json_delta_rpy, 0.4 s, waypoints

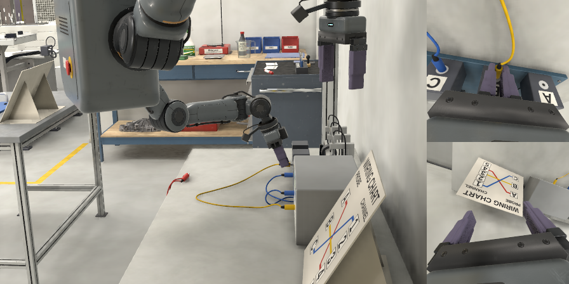R 389 -366 453, 0 0 -100, 0 100 0, 94. L 636 334 54, 33 -18 -93, 47 88 0, 13. Base. Camera -266 -1352 643, 35 90 -26, 93 -37 -3

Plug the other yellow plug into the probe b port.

{"right": {"position": {"x": 0.2, "y": -0.3, "z": 0.0}}, "left": {"position": {"x": 5.0, "y": -4.1, "z": 1.0}, "rotation": {"roll": -0.2, "pitch": -0.2, "yaw": -0.2}, "grip": 0.00}}
